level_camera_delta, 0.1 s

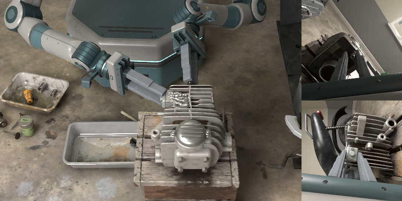R 0 896 923, 82 10 -56, 0 98 18, 34. L 82 882 967, -1 18 -98, -51 -85 -15, 24. Camera 1313, -2 70 71, 100 3 0

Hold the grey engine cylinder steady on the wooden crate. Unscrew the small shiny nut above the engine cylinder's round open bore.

R499502500500500500490 L500500500500501496500
